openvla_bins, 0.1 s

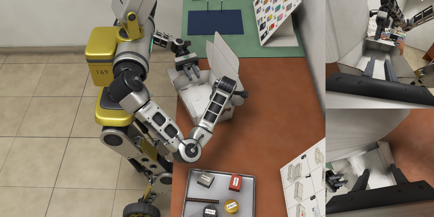R 233 -11 1522, -1 34 94, 21 92 -33, 61. L 143 -147 1658, 33 77 -55, -94 29 -17, 27. Base. Camera 1221, -7 -67 -74

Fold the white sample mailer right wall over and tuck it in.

128 128 128 128 128 128 142 128 128 129 128 128 128 43 128 128 128
